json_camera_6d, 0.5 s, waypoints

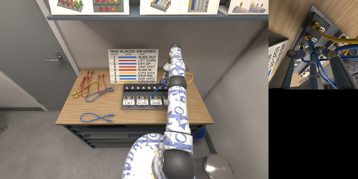R 261 -73 877, -7 83 55, 7 56 -83, 6, tips 0 -10 146, 10 7 148, -9 5 148. Base. Head 0 50. Camera 734, 0 -64 -77
{"arm": {"position": [0.261, -0.073, 0.877], "rotation": [0.995, 0.016, 0.100, 0.074, 0.558, -0.827], "gripper": 0.006, "thumb": [0.000, -0.010, 0.146], "index": [0.010, 0.007, 0.148], "middle": [-0.009, 0.005, 0.148]}, "base": [0.000, 0.000, 0.000], "head": [0.000, 0.873]}

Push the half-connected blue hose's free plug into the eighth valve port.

{"arm": {"position": [0.261, -0.073, 0.878], "rotation": [0.995, 0.016, 0.099, 0.073, 0.558, -0.826], "gripper": 0.000, "thumb": [0.000, -0.008, 0.146], "index": [0.006, 0.004, 0.147], "middle": [-0.007, 0.004, 0.147]}, "base": [0.000, 0.000, 0.000], "head": [0.000, 0.873]}
